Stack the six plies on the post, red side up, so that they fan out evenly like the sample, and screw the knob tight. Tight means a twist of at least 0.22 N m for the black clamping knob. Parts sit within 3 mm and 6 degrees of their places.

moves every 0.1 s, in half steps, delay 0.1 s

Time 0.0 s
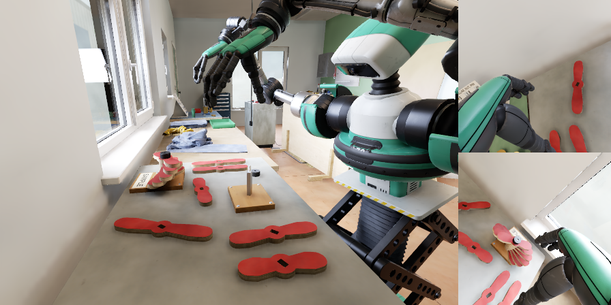C517 R489500471499600500408499462096t515488623i521606624m504606625r487607622l472604602e551513521 L507513371501600500593500538096t515512623i521394624m504394625r487393622l472396602e583495320

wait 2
Ri501500500r500489501l500498501
Ri502500500m501500500r500458494l502476507
Rm502500500r502436467l506446496
Rm502500500r503448447l507438468
Ri501500500r502475456l504461454
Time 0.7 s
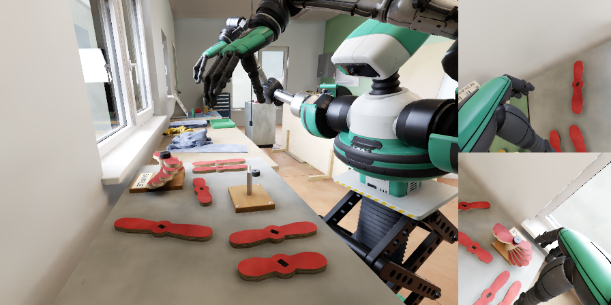C517 R489500471499600500408499462096t515488623i523605624m505606625r488551604l476564606e551513521 L507513371501600500593499538096t515512623i521394624m504394625r487393622l472396602e583495320

Rl502488462
Rl500500484
Ri500498501r500501495l501501494
R498514492t500506501i500491501m500494500
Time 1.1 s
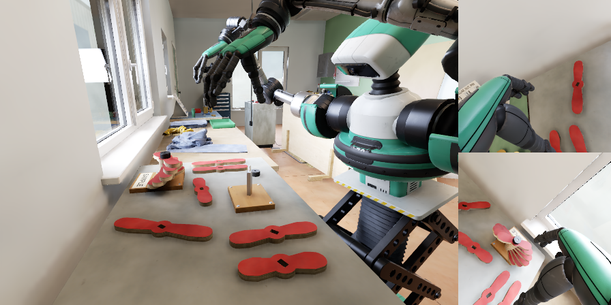C517 R489500471499600500408499462096t515488623i524605624m506606625r490539570l478539561e551513521 L507513371501600500593499538096t515512623i521394624m504394625r487393622l472396602e583495320

R496536482500502500500t500511501i500486501m500488500
R493562470t500511501i500488500m500488500
R489582460500504500500t500511500i500497499m500488500
R489592454500504500500t500506500i500497500m500495500
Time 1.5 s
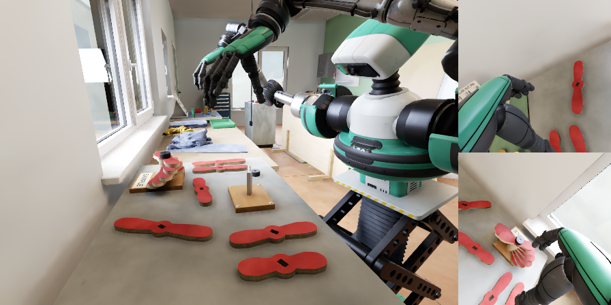C517 R487509466499600500407499463079t515499624i524591625m506595625r490540567l479539559e551518523 L507513371501600500593499538096t515512623i521394624m504394625r487393622l472396602e583495320

R489594452500504500500t500502500i500499500m501500500
R489594452500504500500t500509501i500493501m500496500r500500498l500500499 L502498500
R489594454498504500500t500502500i500499500m500499500r500500499l500499500
R489592454498504500500t500509500i500497500m500496500r500500499
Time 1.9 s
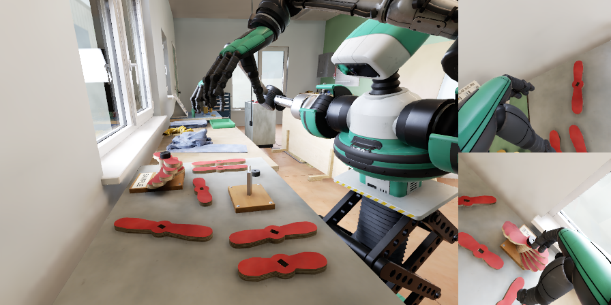C517 R484533454499600500406500466066t515507625i524587626m506589625r490540565l479539559e552523524 L507513371501600500593499538096t515512623i521394624m504394625r487393622l472396602e583495320

R489594454500504500500t500497500i500502500m500500499r500500501l500500501
R489594454500504500500t500497500i500501500m500500499
R489592452500504500500m500501500
R489592454500504500500
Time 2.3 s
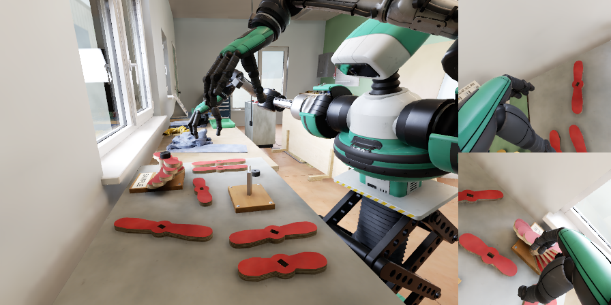C517 R482551445500600500405500469068t515506625i524589626m506589625r490540566l478539560e548524522 L507513371501600500593499538096t515512623i521394624m504394625r487393622l472396602e583495320

R489594454498504500500
R487594454498506502500
R487594456500506502500e463494469
R491582466e472498476
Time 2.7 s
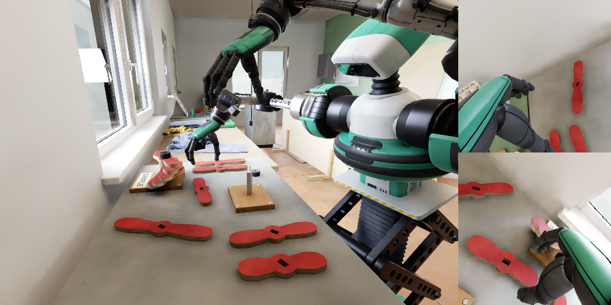C517 R479571435500600500404500472069t515505625i524589626m506589625r490540566l478539560e541524517 L507513371501600500593500538096t515512623i521394624m504394625r487393622l472396602e583495320

R494566482500502500500e480506482
R498544492500502500500
R500518498
hold
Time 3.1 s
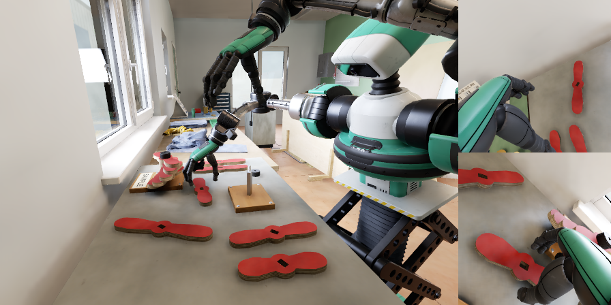C517 R478584431500600501404500474069t515505625i524589626m506589625r490540566l478539560e539525514 L507513371501600500593499538096t515512623i521394624m504394625r487393622l472396602e583495320

hold
hold
R498500500
R492512496t500502500i500499500m500498500
R486524494t500511500i500495500m500494500r500500498l500500498
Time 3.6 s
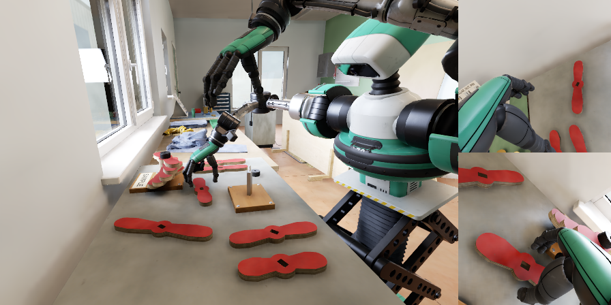C517 R477584431500600500404500474069t515505625i524589626m506589625r490540566l478539560e538525514 L507513371501600500593499538096t515512623i521394624m504394625r487393622l472396602e583495320

R490530496t500503500i500499500m500498500r500500499l501500500
R496530498498500502500t500512500i500494500m500494500r500501498l501500498
R502524500t500495500i500502500m500502500r500500501l500500501
R502516500l500500501
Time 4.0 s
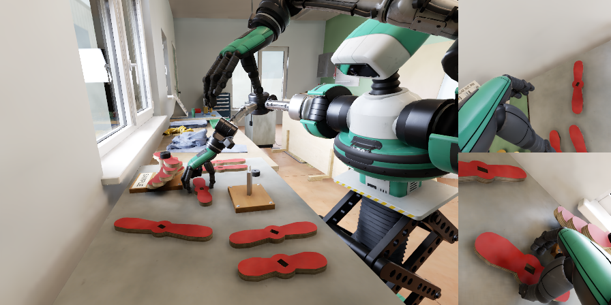C517 R476591430500600500403500474056t515513625i524584626m506584625r490540565l479539558e537527513 L507513371501600500593499538096t515512623i521394624m504394625r487393622l472396602e583495320

R502510500t500491499m500504500
Rt500491499m500503500
Rt500491499
Rt500496500
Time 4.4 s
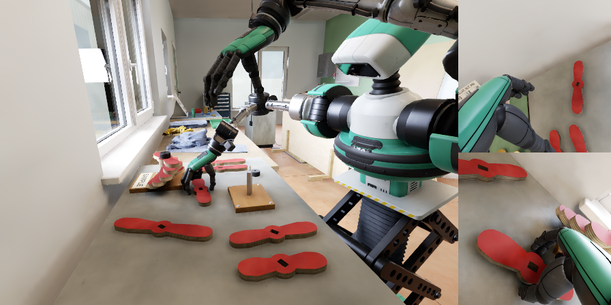C517 R476591430499600499404499474067t515506624i523588626m506587625r490540566l479539560e537527513 L507513371501600500593500538096t515512623i521394624m504394625r487393622l472396602e583495320

Rt500505501i500498500m500498501
R504500500i500496500m500495501
R506494498
R504494498t500504500i500496500
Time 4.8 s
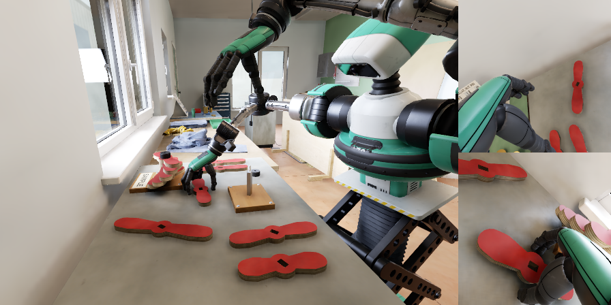C517 R476591430499600500404499474061t515508625i523584626m506583626r490540566l479539560e537527513 L507513371501600500593499538096t515512623i521394624m504394625r487393622l472396602e583495320

R502494500t500503500i500495500m500495500
Ri500495500m500495500
Rt500503500i500495500m500495500
Rt500503500i500495500m500494500
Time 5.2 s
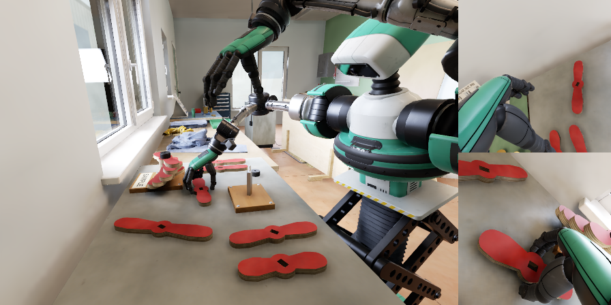C517 R476590430499600500404499474053t515511625i523580626m506579626r490540566l479539560e537527513 L507513371501600500593499538096t515512623i521394624m504394625r487393622l472396602e583495320

Rt500504500i500495500m500494500
Rt500504500i500495500m500499500
Rt500500499i500495500
Rt500504500i500498500m500496499
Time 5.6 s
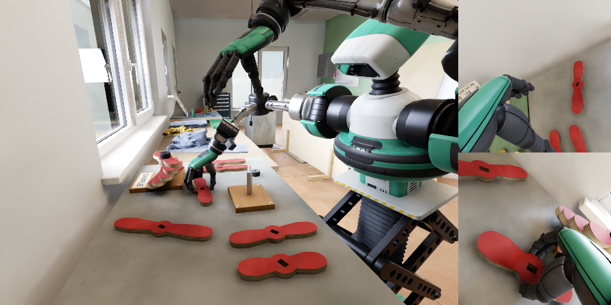C517 R476590430499600500404499474048t515512625i524575626m506576626r490540566l479539560e537527513 L507513371501600500593499538096t515512623i521394624m504394625r487393622l472396602e583495320

Rt501512499i500495499m500492498r500501498l500500498
Rt501521497i499492498m500490497r500500497
Rt502522496i499491498m500490497l501500497
R500494500t501523496i499490498m500488497r500500497
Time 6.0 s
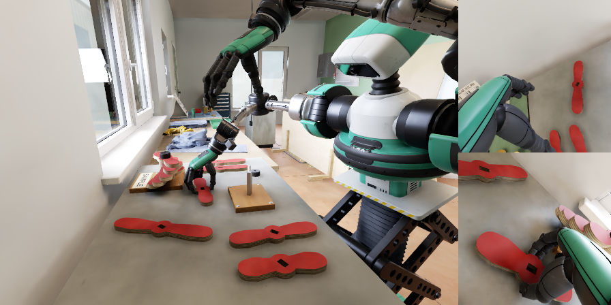C517 R476590430500600500404499474045t515514624i524574625m506574625r490540564l479539558e537527513 L507513371501600500593499538096t515512623i521394624m504394625r487393622l472396602e583495320

R502472500500504500500i499489498r500500497l501501497
R506446498500510500500r500500497
R530428493500520500500r500500497l500500498e498476494
R554422487502530500500r500500497l500500498
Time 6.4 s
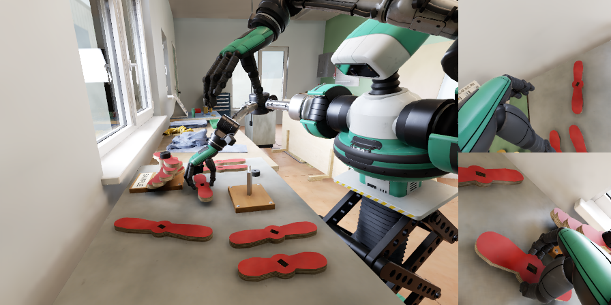C517 R479580429499600499402499482045t515514624i524573625m506574626r490540560l479540555e537524513 L507513371501600500593499538096t515512623i521394624m504394625r487393622l472396602e583495320

R572426483502534500500
R580432481502536498500t502522496r500501497l500501498
R582434479502536498500
R584434479502534498500
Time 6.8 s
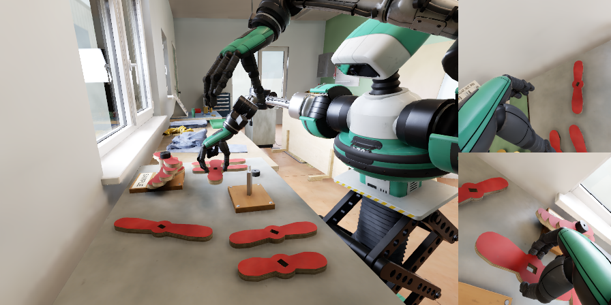C517 R495565425499600500400499508045t515514624i524573625m506574626r490541557l478541552e535518508 L507513371501600500593499538096t515512623i521394624m504394625r487393622l472396602e583495320

R584436481502534498500r500501499l500501499e479452456
R578444483502534500500e481448452
R554476487502530500500e483462458
R530508493500522498500r499502499e487484468
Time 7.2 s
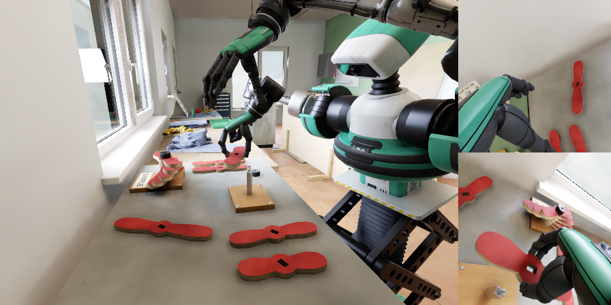C517 R510555422498600500404499529045t515514624i524573625m506574626r490542556l478542551e531509499 L507513371501600500593499538096t515512623i521394624m504394625r487393622l472396602e583495320

R512514496500512498500e490498484
hold
hold
hold
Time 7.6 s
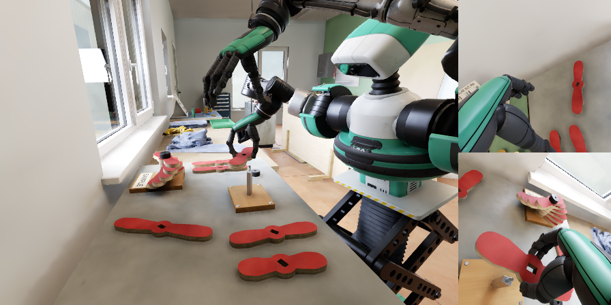C517 R512557421499600500407499536045t515514624i524573625m506574626r490543556l478542551e530509497 L507513371501600500593499538096t515512623i521394624m504394625r487393622l472396602e583495320

hold
hold
R508504488e498484484
R516508476502502498500e493474470
R519508470e495464462
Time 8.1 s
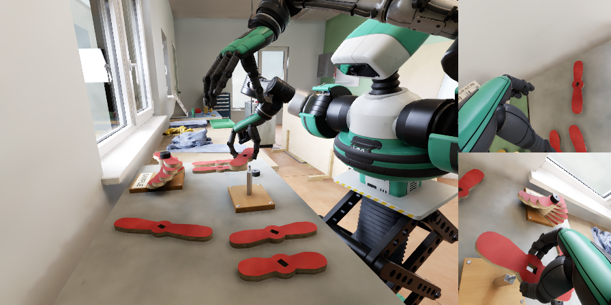C517 R514558419500600500407500537045t515514624i524573625m506574626r490543556l478542551e529506494 L507513371501600500593499538096t515512623i521394624m504394625r487393622l472396602e583495320

R516510474e499468466
R510518484e498482478
R504528496
R500528500
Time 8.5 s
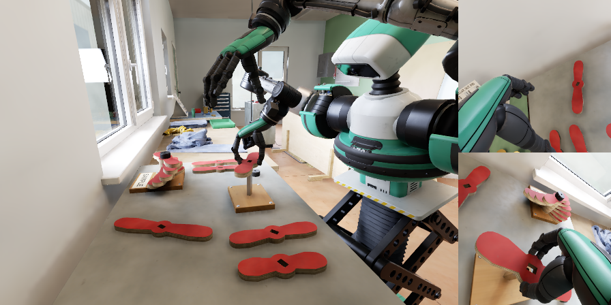C517 R516563415500600501407500537045t515514624i524573625m506574626r490543556l478542551e528502489 L507513371501600500593499538096t515512623i521394624m504394625r487393622l472396602e583495320

R502526502
R502522500
R502526500
R500540500
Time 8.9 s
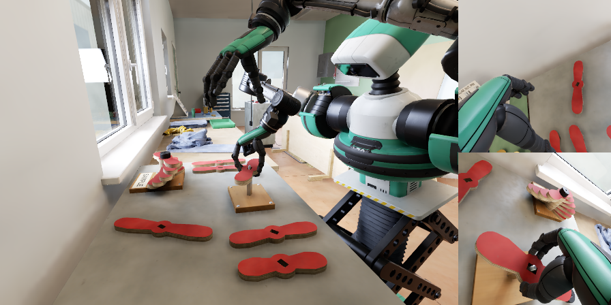C517 R516569415500600501407500537045t515514624i524573625m506574626r490543556l478542551e527504488 L507513371501600500593499538096t515512623i521394624m504394625r487393622l472396602e583495320

R500556500
R502564502
R502564502e488520486
R502550500
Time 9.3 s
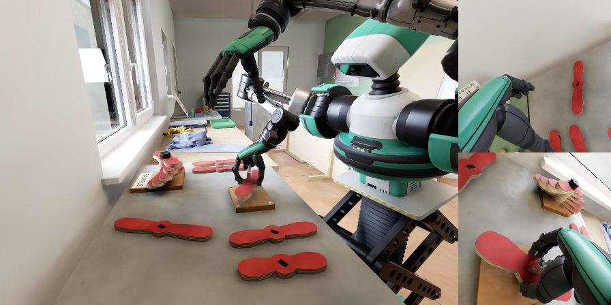C517 R516581415500600501407500537045t515514624i524573625m506574626r490543556l478542551e524509486 L507513371501600500593499538096t515512623i521394624m504394625r487393622l472396602e583495320

R502532500
R502516502
hold
hold
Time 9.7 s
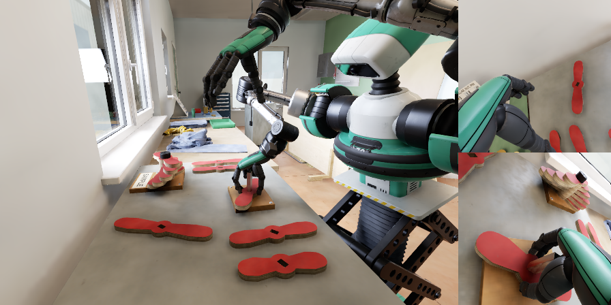C517 R516586415500600501407500537045t515514624i524573625m506574626r490543556l478542551e523511484 L507513371501600500593499538096t515512623i521394624m504394625r487393622l472396602e583495320

R500498500t502516498i499492499m500491498
R500496500t501506499i499497499m500497499
Rt500499500i500501500m500501500
Rt500499500i500501500m500501500
Rt500498500i500502500m500502500
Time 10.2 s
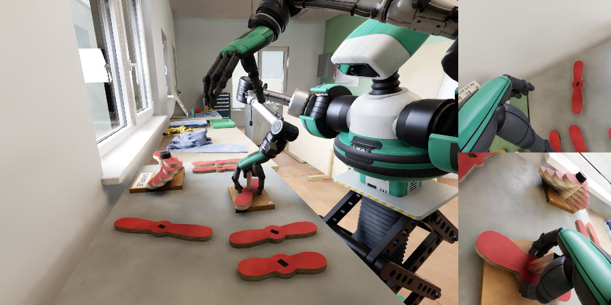C517 R516586415500600501407500537048t516512624i524575626m506576626r490543556l478542551e523511485 L507513371501600500593499538096t515512623i521394624m504394625r487393622l472396602e583495320

Rt500498500i500502500m500502500
Rt500495500i500507500m500507500r500499501l500499501
Rt499491500i500512500m500512500r500499502l500500503
Rt499493500i500511500m500511499r500498506l501498505
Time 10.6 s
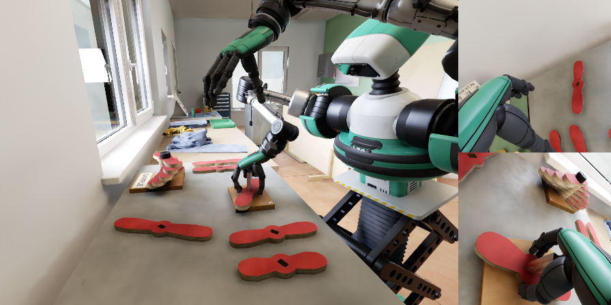C517 R516585415500600501407500537060t516507625i524582626m507583626r490542557l478541552e523511485 L507513371501600500593499538096t515512623i521394624m504394625r487393622l472396602e583495320

Rt499497500r500499504l501499503
R500484500500502500500r500499507l501498504
R500460500500506500500t500501500
R500434502500514500500l501499503
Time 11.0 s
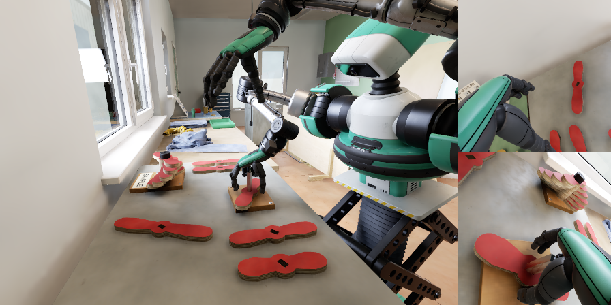C517 R516580415500600500408500540070t515504624i524588626m507589625r490541565l479539558e524509485 L507513371501600500593499538096t515512623i521394624m504394625r487393622l472396602e583495320

R498412508500524500500r500500502l500500502e518456502
R494408518502532500500e526440504
R489418530502534500500e534438511
R485440544500536500500m500499500e534456525
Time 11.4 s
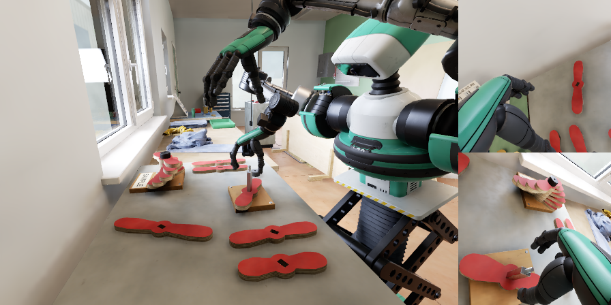C517 R515562420500600500420500560069t515505624i524588626m507589625r490541566l478539559e529499487 L507513371501600500593499538096t515512623i521394624m504394625r487393622l472396602e583495320

R477460560500538500500
R473484574500536500500
R469506585502534500500
R466522591502534500500
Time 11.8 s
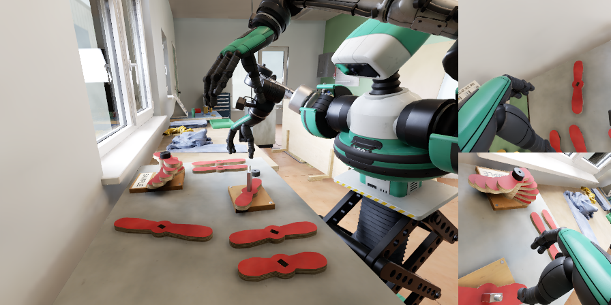C517 R508560437501600500439500579069t515505624i524588626m507589625r490541566l478539559e534500498 L507513371501600500593499538096t515512623i521394624m504394625r487393622l472396602e583495320

R466532593502532500500e525540562
R466536593502530500500e525552560
R466536593502528502500e527558556
R466540593502528502500e531554553
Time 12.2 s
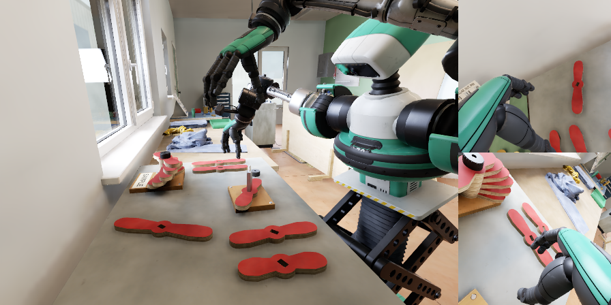C517 R501567457501600500458500591069t515505624i524589626m507589625r490541566l478539559e539511512 L507513371501600500593499538096t515512623i521394624m504394625r487393622l472396602e583495320

R466540593502530502500e533550547
R466540591500530500500e531546537
R466540589500530500500e529548535
R473542576502526502500
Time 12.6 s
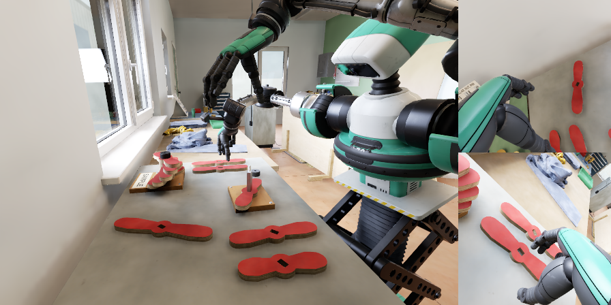C517 R495575474501600499477502597069t515505624i524588626m507589625r490541566l478539559e547522521 L507513371501600500593499538096t515512623i521394624m504394625r487393622l472396602e583495320

R483546550504522502500
R492538522502516502500
R498518506
hold
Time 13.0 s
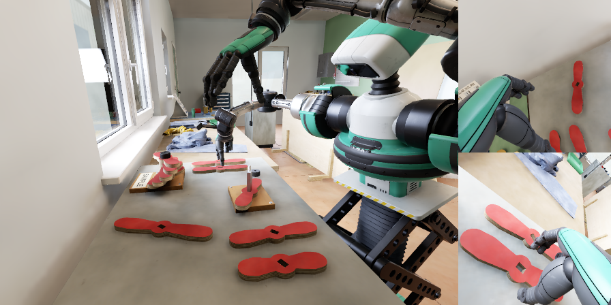C517 R492583481500600500489500599069t515505624i524589626m507589625r490541566l478539559e548525522 L507513371501600500593499538096t515512623i521394624m504394625r487393622l472396602e583495320

hold
hold
R492514500t500505500i499496500m500495500
R486530500500498500500
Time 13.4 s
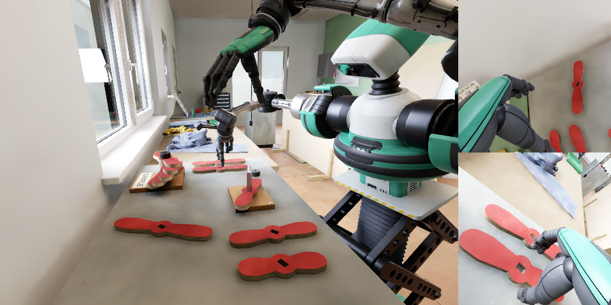C517 R492584481500600500488500599068t515505624i524588626m507588625r490541566l478539559e547525521 L507513371501600500593500538096t515512623i521394624m504394625r487393622l472396602e583495320

R490536500i500496500m500495500
R498534500t500504500i500495500m500495500
R502520500t500504500m500495500
Rt500504500i500495500m500495500
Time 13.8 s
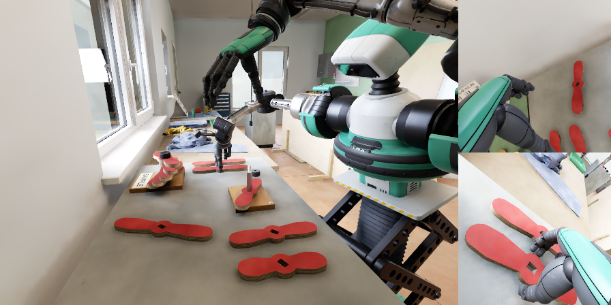C517 R490590481500600500488500599054t515512624i524581626m506580625r490541566l478539559e546525520 L507513371501600500593499538096t515512623i521394624m504394625r487393622l472396602e583495320

Rt500504500i500495500m500495500
Rt500504500i500495500m500495500
Rt500504500i500495500m500495500
Rt500499500i500495500m500501500
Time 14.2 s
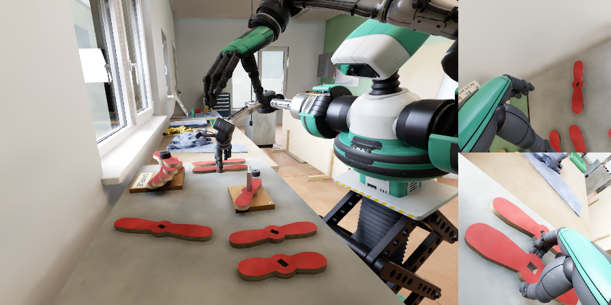C517 R490590481500600500488500599048t515513625i524575626m506577626r490541566l478539559e546525520 L507513371501600500593499538096t515512623i521394624m504394625r487393622l472396602e583495320

Rt500501500i500499500m500499500
Rt500509499i500497499m500496499r500500499l501500499
R500500500t501518498i499494499m500492498r500500497l501500497
Rt501522496i499491498m500490497
Ri499491498r500500497
Rt502521496i499489498m499488497r500500497l501501498
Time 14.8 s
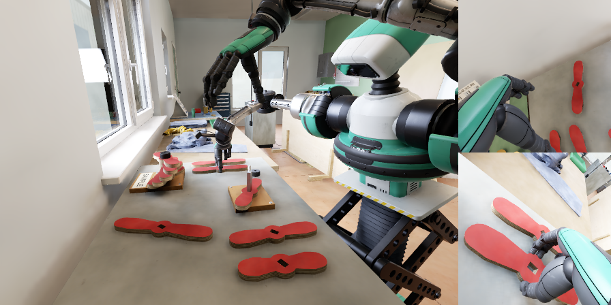C517 R490590481500600500488500599045t515516624i524575625m507576625r490540563l479539557e546525520 L507513371501600500593499538096t515512623i521394624m504394625r487393622l472396602e583495320

R500494500l501501498
R500474498500496500500r500500497l501501498
R502454494500488500500r500500497l500500498
R508444480500476500500
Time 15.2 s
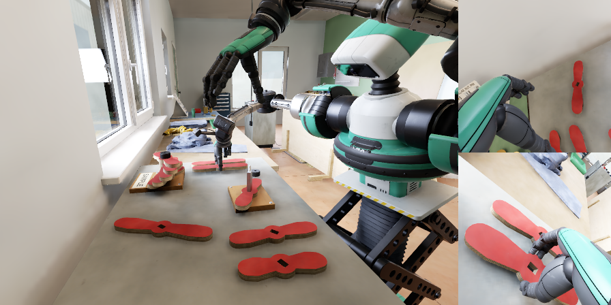C517 R491584480500600500481500598045t515516624i524575625m506576625r490540559l479540554e547525521 L507513371501600500593499538096t515512623i521394624m504394625r487393622l472396602e583495320

R515444462500466500500t501521496m500489497r500501497l500500498
R519452444500464500500
R521462430500462500500
R523466424500462500500r500501498l500501499
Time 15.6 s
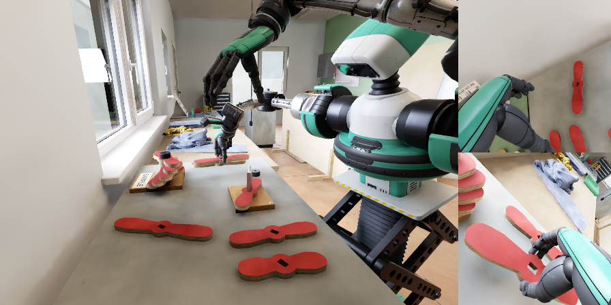C517 R494575469500600500458500591045t515516624i524574625m506576625r490541557l479540552e546523520 L507513371501600500593499538096t515512623i521394624m504394625r487393622l472396602e583495320

R525466426500462500500
R525466426500462500500
R525464426498462500500
R525464426498462498500
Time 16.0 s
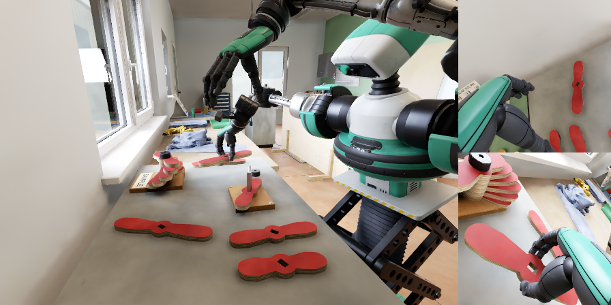C517 R500567451500600500432499573045t515516624i524574625m506576625r490542556l478541551e541518515 L507513371501600500593499538096t515512623i521394624m504394625r487393622l472396602e583495320

R523466426498462500500e481464470
R523466426500462500500e481460468
R525464426500462500500e481464464
R525466426498462498500e483468462
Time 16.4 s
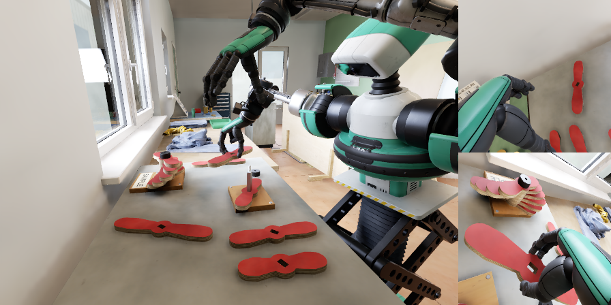C517 R505560437499600501416499554045t515516624i524574625m506576625r490542556l478541551e537510508 L507513371501600500593499538096t515512623i521394624m504394625r487393622l472396602e583495320

R523468426498462498500e485470466
R523470430498462500500e489472468
R521480438498464500500e490478472
R515500458498468500500
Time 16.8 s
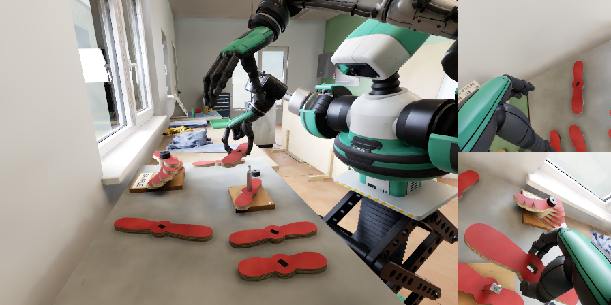C517 R510555422500600501404500528045t515516624i524574625m506576625r490542556l478541551e534504500 L507513371501600500593499538096t515512623i521394624m504394625r487393622l472396602e583495320

R506516480498476500500
R502516494498488500500
R500506500
hold
